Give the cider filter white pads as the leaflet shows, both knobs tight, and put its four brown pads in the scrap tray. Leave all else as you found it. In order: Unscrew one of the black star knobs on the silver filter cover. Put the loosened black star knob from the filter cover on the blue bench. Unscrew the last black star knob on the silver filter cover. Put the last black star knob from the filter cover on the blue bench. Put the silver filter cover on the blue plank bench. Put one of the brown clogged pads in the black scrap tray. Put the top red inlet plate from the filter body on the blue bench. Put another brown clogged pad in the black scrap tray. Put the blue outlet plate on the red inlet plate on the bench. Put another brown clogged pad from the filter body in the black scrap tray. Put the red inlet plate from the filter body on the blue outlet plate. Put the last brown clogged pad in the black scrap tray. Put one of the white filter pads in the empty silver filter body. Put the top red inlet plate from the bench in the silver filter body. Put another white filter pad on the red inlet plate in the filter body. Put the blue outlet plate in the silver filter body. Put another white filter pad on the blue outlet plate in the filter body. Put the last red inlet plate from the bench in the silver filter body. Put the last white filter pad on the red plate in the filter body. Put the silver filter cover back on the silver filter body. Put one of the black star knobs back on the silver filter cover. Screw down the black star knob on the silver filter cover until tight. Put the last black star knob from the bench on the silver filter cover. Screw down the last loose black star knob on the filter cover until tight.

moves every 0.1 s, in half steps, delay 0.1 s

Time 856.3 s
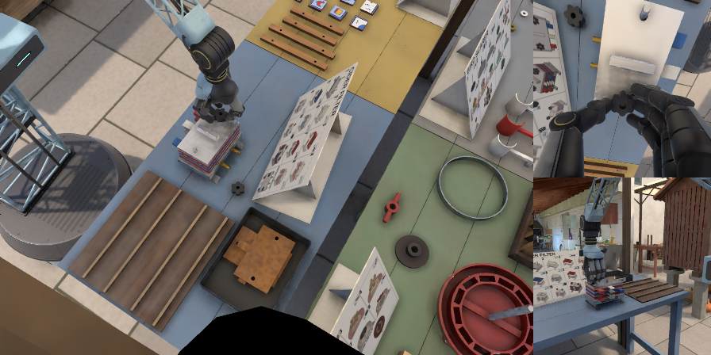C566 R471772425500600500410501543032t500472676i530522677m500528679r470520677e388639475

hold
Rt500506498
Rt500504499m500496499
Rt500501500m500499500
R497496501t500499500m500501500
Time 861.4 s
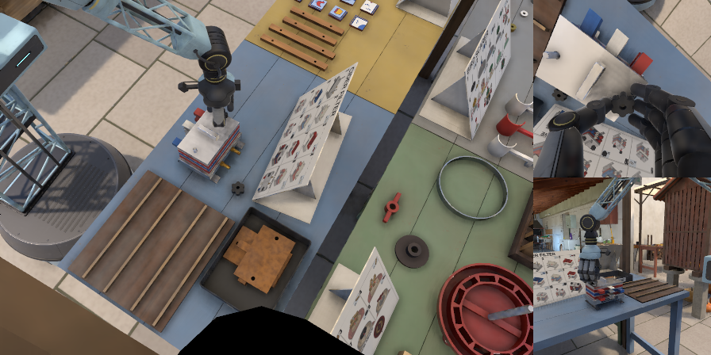C566 R471773424500600500510500600031t500474675i530518676m500528678r470519676e388624408

R498500505500610500500t500514496
R498500505500612500500t500512496i500499500m500487497r500499500
R498500504500612500500t500510497i500501501m500488497r500501501
R498500504500612500500t500509498i500502501m500490498r500502501
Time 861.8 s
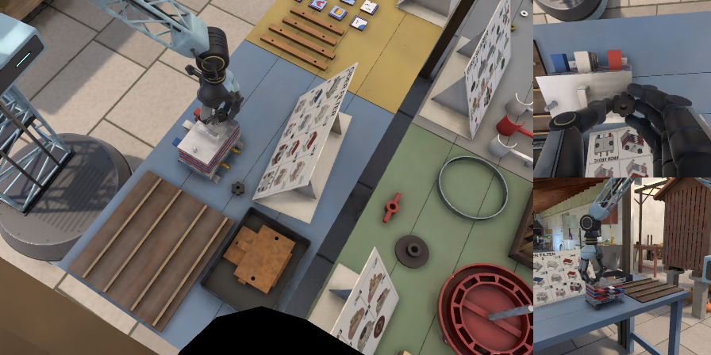C566 R470773424500600500576500565031t500474675i530515675m500529678r470517676e388622418

R498500504500612500500t500508498i500502501r500502501
R498500504499612502500t500506499i500502501m500491498r500502501
R500500504499610502500t500505499i500503501m500491498r500503501e501504566
R501500503499610502500t500503499m500492498
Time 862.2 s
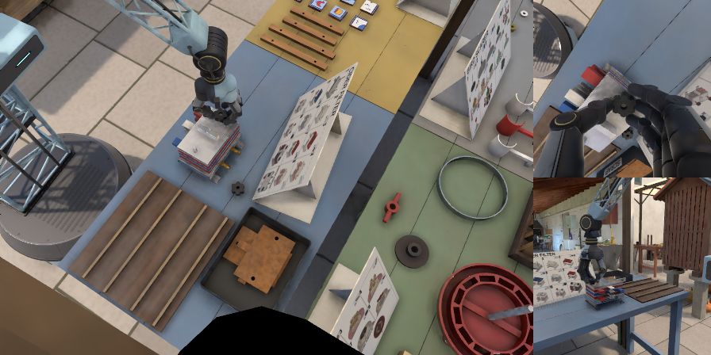C566 R470773425500600500600500503032t500474675i530517676m500529679r470518677e388622426

R499500502498610499500t500503499r500503500
R499500502498610499500t500502499i500502500
R499500502500608500500m500493498
R500500500500606500500t500503499i500501500m500491498
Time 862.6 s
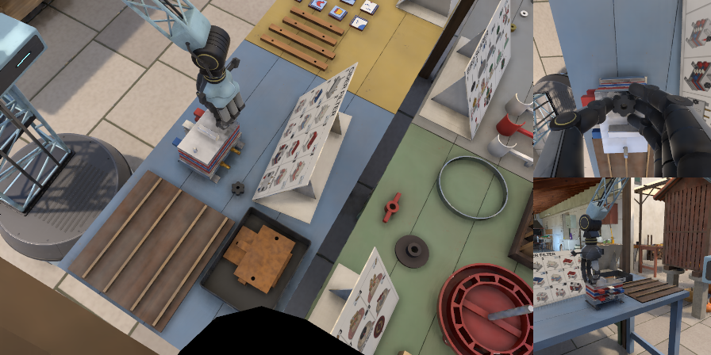C566 R470773426500600500567500426033t500474675i530520677m500530679r470522677e388624441

R500500500500606500500t500505499i500499500m500489497r500499500
R499500502499606502500t500507498i500498500m500489497r500498500
R498500499499606502500
R498500499500606500500t500506498m500490498
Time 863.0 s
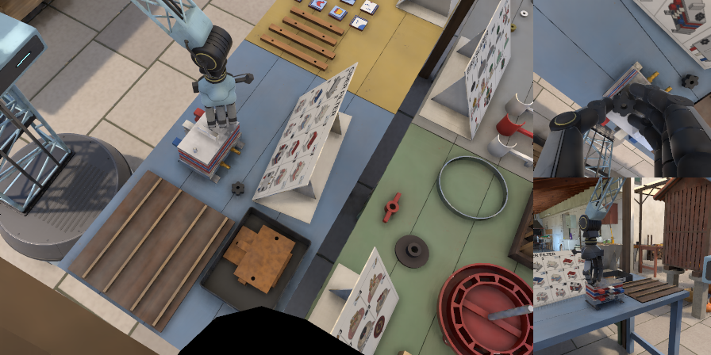C566 R471773426500600500500500400032t500474675i530519677m500529679r470521677e388627451

R498500499500606500500t500505498m500491498
R498500499500602500500t500504499i500501500r500501500
R497500501500574500500m500492498
R497500503500536500500
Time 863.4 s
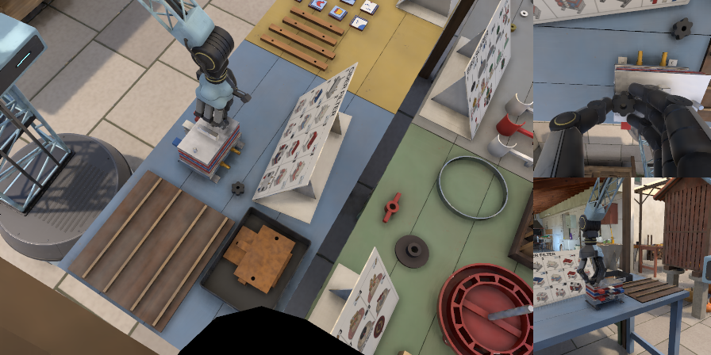C566 R472773425500600500435500424032t500473675i530519677m500529679r470520677e388630459

hold
Rm500492498
Rm500491498
R497500501500512500500
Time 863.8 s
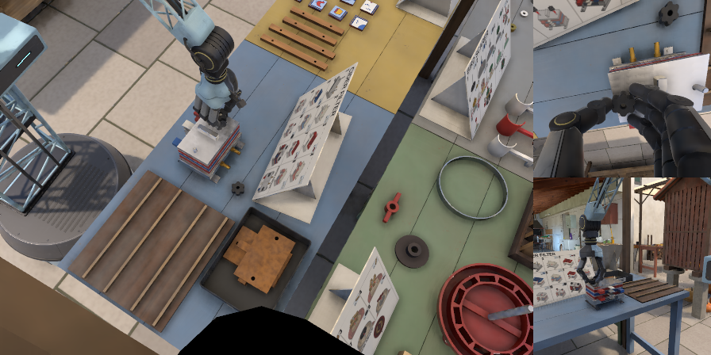C566 R471773425500600500429500430032t500473676i530519677m500529679r470521677e388630460

R497500501500548500500e499516530
R496500500499584502500
R497500503501602503500
R497502501500604500500
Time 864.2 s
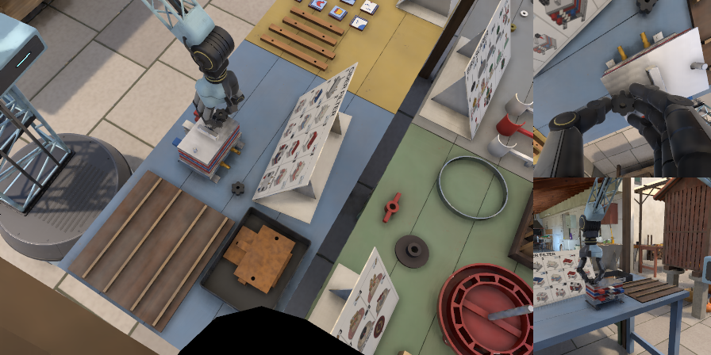C566 R471773426500600500405500470035t500472676i530520677m500530679r470521677e388634467

R499502497500588500500t500508498m500489497r500499500
R499502493500552500500t500509497i500499499m500488496
Rt500510497i500497499m500490497
R498500486i500496499m500493498
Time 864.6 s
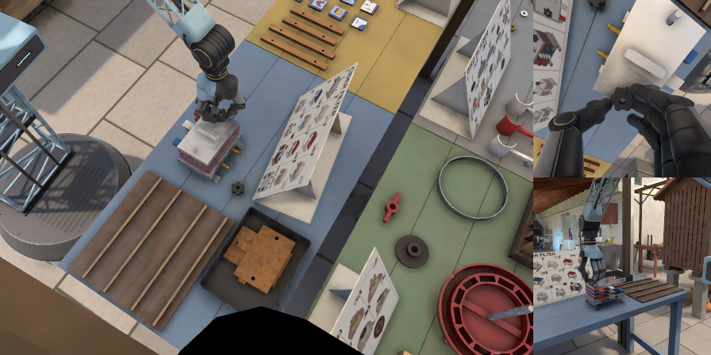C566 R472773427500600501400500509032t500471676i530521677m500526678r470520677e388637472

Rt500510497
Rt500508498m500494499r500499500
Rt500503499i500498499m500497499
R496498485t500499500i500500499m500499500r500501500
R496494485i500501500m500501500
R497490488497500501500r500502500
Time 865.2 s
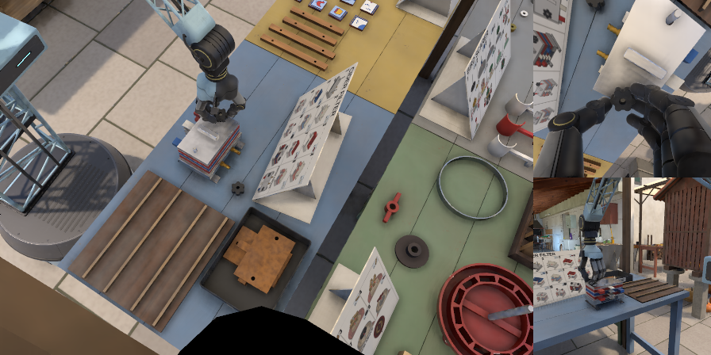C566 R471772427500600501400500509035t500469676i530521677m500527678r470520677e388637472

R498488490498470499500t500501499i500502500m500500499r500502500
R498486495500430500500t500500499i500503500m500500499r500503500
R497488497500404500500t500496499i500508500m500503499r500508500
R499492502500398500500t500492499i500512501m500508499r500513501e498472462
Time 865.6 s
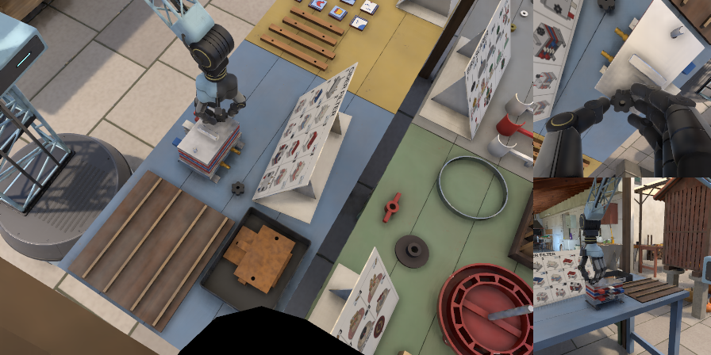C566 R471770425500600500402500479040t500468676i530523677m500531678r470523677e387632466

R498500504500398500500t500493500i500512501m500507500r500512501
R501504503500398500500t500496500m500504500
R499508497500398500500r500504500
R498508499500398500500r500502500
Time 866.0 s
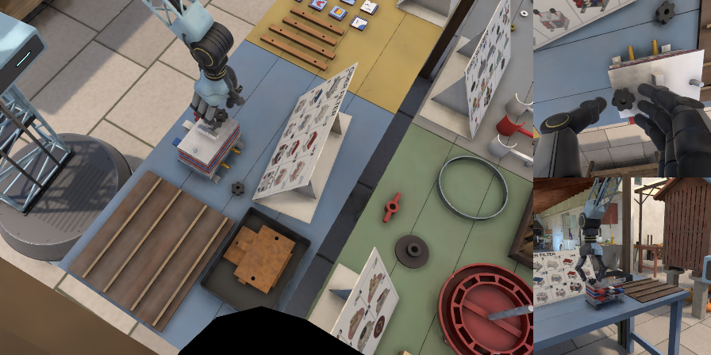C566 R471771426500600500441500420053t500461676i530535678m500537678r470535678e387628458

R497508501500398500500
R498506499500424500500
R498504499502464501500
R500500500
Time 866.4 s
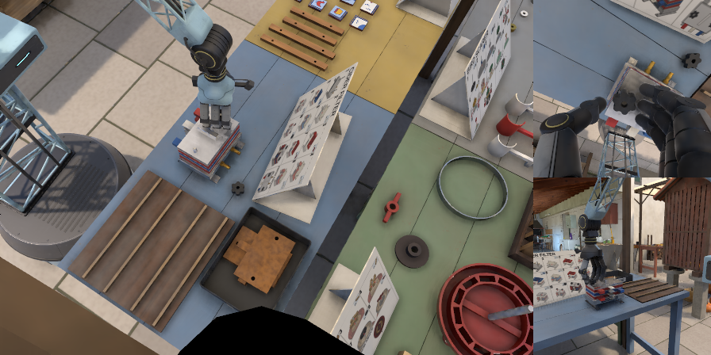C566 R471772426500600500497500400053t500461676i530536678m500537678r470536678e388626450

hold
hold
hold
hold
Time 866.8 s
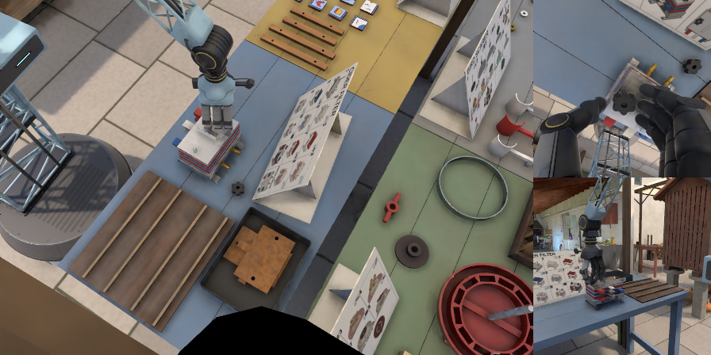C566 R471772426499600500498500400053t500461676i530536678m500537678r470536678e388626450

R500502500t500504500i500496500m500496500r500496500
Rt500507500i500493500m500493500r500493500
R500502500t500510500i500490500m500490500r500490500
Ri500494500m500493500r500494500
Rt500504499i500499500m500499500r500499500
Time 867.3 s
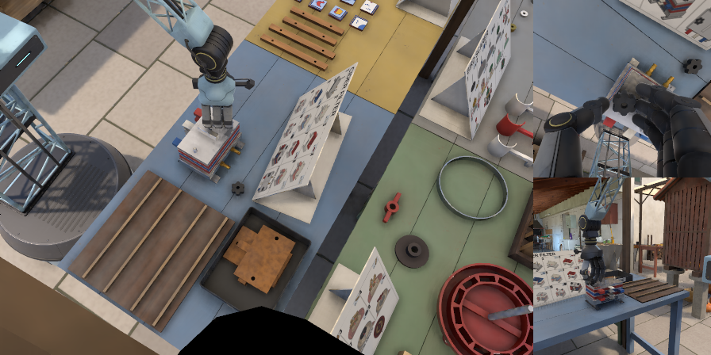C566 R471773426500600500497500400038t500469676i530528678m500531678r470528678e388626450

Rt500508497i500498499m500496498r500498499
R499500502500506500500t500515495i500494498m500492498r500494498
R500500500500534500500t500515494m500491497r500493497
R500500500500564500500t500511497i500494499m500489498r500493499
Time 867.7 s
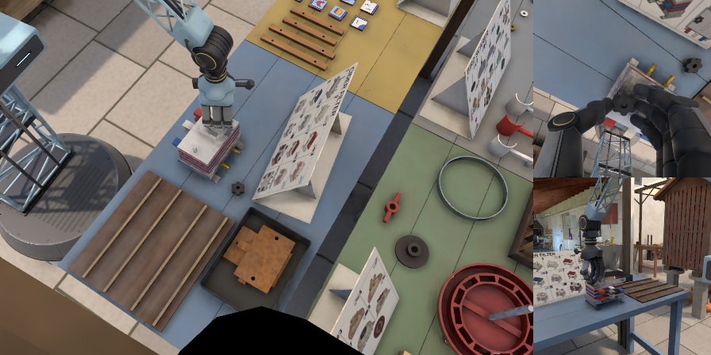C566 R471773426500600500489500401033t500475674i530523676m500531678r470523676e388627451

R501500498500584500500t500506499i500497500m500489498r500497500
R501500498500584500500t500508498i500498500m500487498r500498501
R501500498500556500500t500511497i500498500m500485497r500498500
Rt500514495i500497499m500483496r500497499
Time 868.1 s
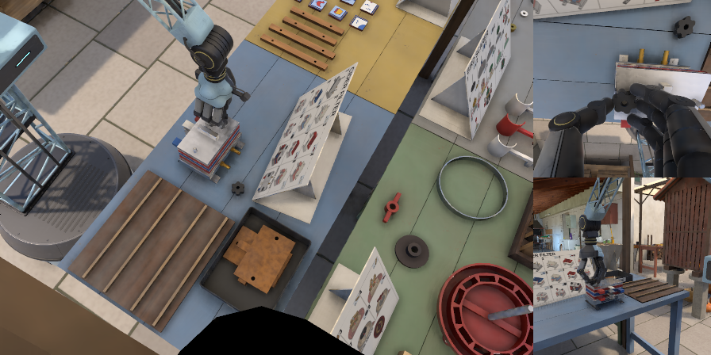C566 R470773426500600501444500417035t500475674i530521676m500533679r470520676e388629457

Rt500515495i500496499m500482495r500497499
Rt500514495
Ri500497499r500499500
Rt500507498i500498500m500491498
R502500495t500499500i500500499m500500501r500501500
R503498493i500501500m500501500
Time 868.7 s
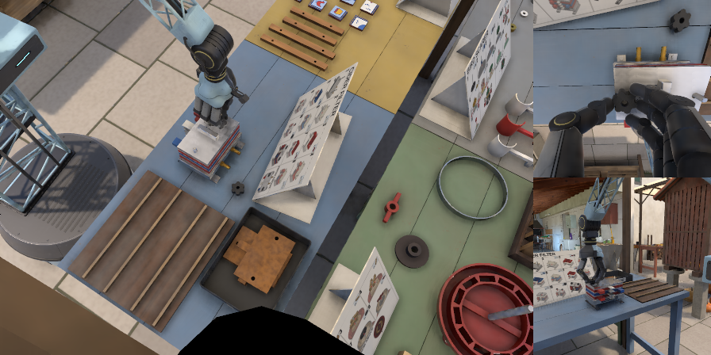C566 R471773426500600501442500419036t500474674i530521676m500534679r470517675e388629458

Rt500499500r500502500
R502482495i500502500m500501499r500502500e492496507
R501458494t500500499i500502500r500503500e481482507
R503444484t500497500i500506501m500505500r500506501
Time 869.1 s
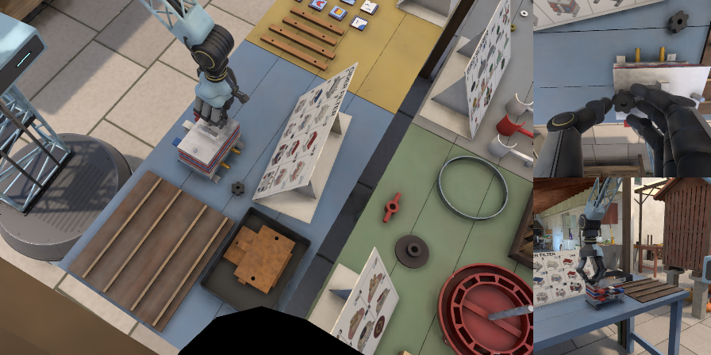C566 R471769426500600501441500420040t500472675i530522676m500535679r470519675e387628459

R508454467500498500500t500491501i500512502m500507500r500514502
R518482436500496500500t500490501i500512502m500505500r500514502
R527506405500494500500i500509501m500502500r500511502
R532522381500494500500i500505501m500499500r500506501
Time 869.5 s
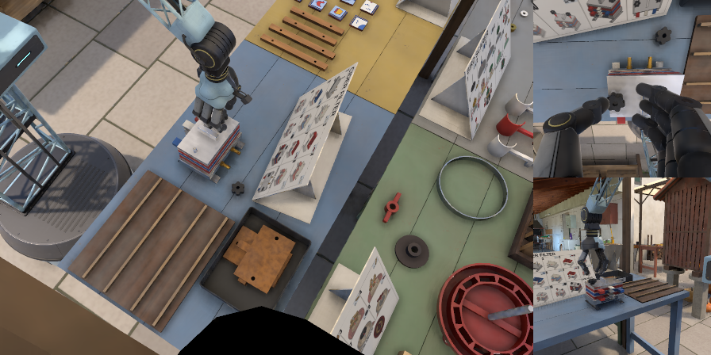C566 R474763417500600500442500419053t500465675i530533678m500541679r470532677e386626455

R536532371500494500500i500503500m500497499
R536544376500492500500m500497499r500502500
R533558383500492500500m500497500
R527572400m500498500
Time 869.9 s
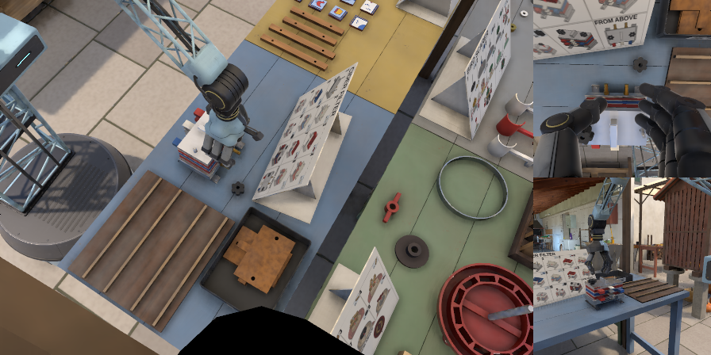C566 R481771392499600500446500416053t500462675i530536678m500538678r470536678e396635440

R519584423499496497500
R512584453
R507572475
R501548492
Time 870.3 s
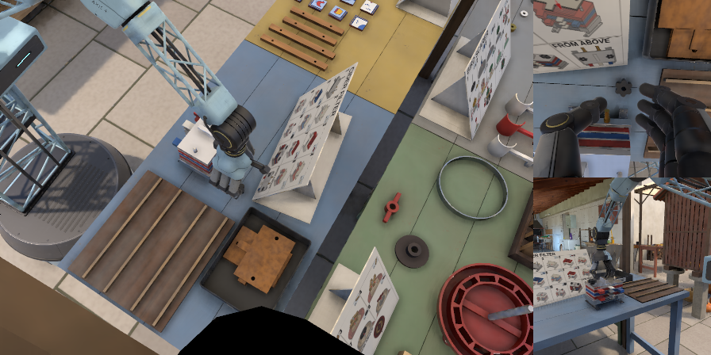C566 R484787378499600500448500414051t500462675i530536678m500537678r470536678e405648428

R500522500
hold
R500498500
hold
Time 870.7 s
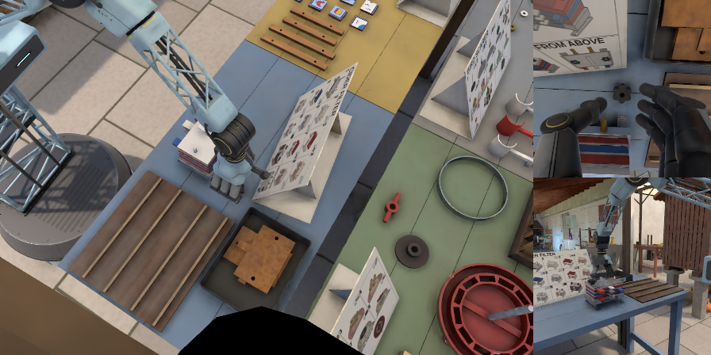C566 R484791377500600500448500414051t500462675i530536678m500537678r470536678e407652427

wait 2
R500486500500502500500
R502474501
R502474501500502500500
hold
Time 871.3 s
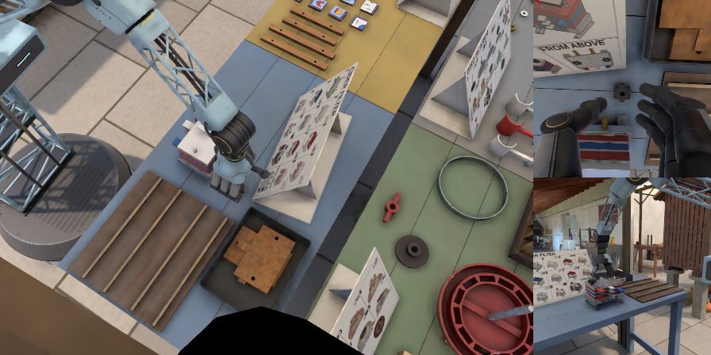C566 R485789377500600500448500415051t500462675i530536678m500537678r470536678e406650427

hold
hold
hold
R500528500500498500500
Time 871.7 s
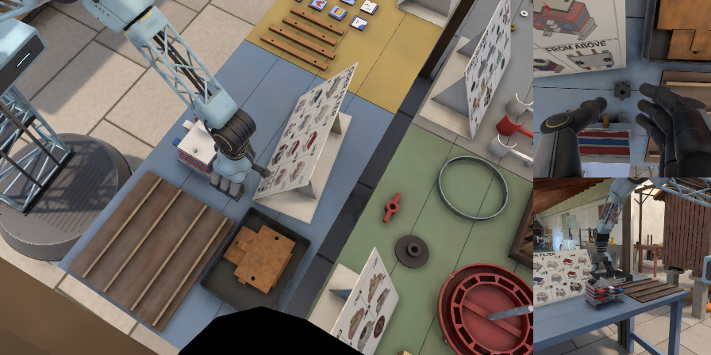C566 R485787377500600500447500415051t500462675i530536678m500537678r470536678e406650427

R500554500
R500564500500498500500e519540497
R498550499e514532498
R498538499e511524496
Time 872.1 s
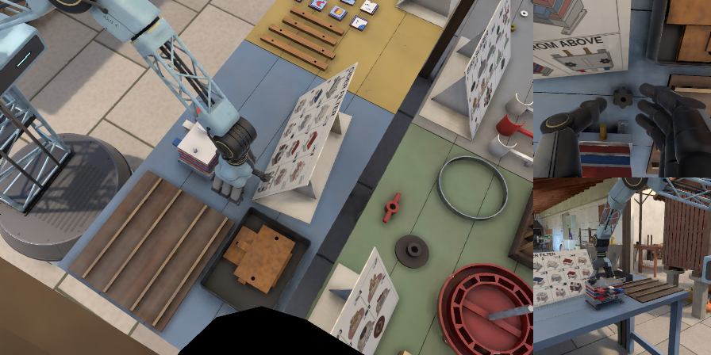C566 R485798378500600500448500414051t500462675i530536678m500537678r470536678e409656427

R498532499e509520495
R500518500e505512498
Re503506499
hold
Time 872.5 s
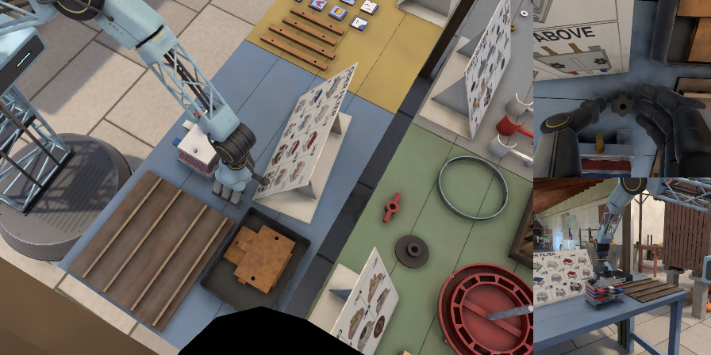C566 R485802378500600500448500414051t500462675i530536678m500537678r470536678e410659426

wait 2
Rt500503500i500497500m500497500r500497500
R501498498t500506500i500493500m500493500r500493500
Rt500509500i500490500m500490500r500490500
Ri500494500m500493500r500494500
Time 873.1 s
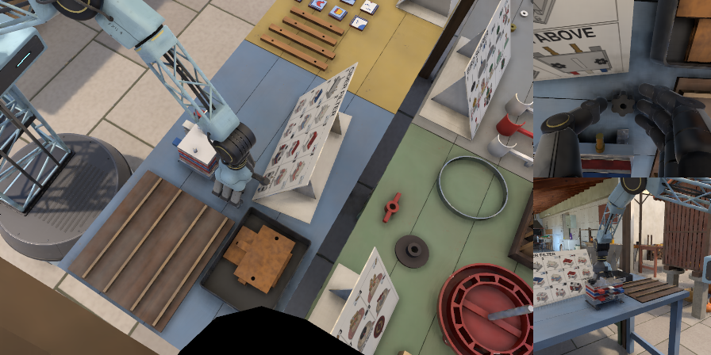C566 R485802377500600500448500414044t500465675i530532678m500533678r470532678e410659426

Rt500503500i500499500m500499500r500499500
Rt500500501i500499500m500499500r500499500
Ri500496500r500496500
R500498500t500502500i500499500r500499500
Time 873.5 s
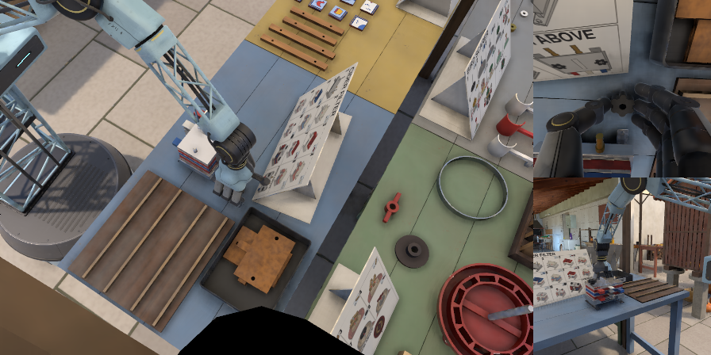C566 R485802377500600500448500414036t500469676i530528678m500529678r470528678e410659426

R500486500t500506498i500497499m500496499r500497499
R500468500t500511497i500496499m500494499r500496499
R497440501t500507498i500497499m500495499r500497499
R497418501m500494499
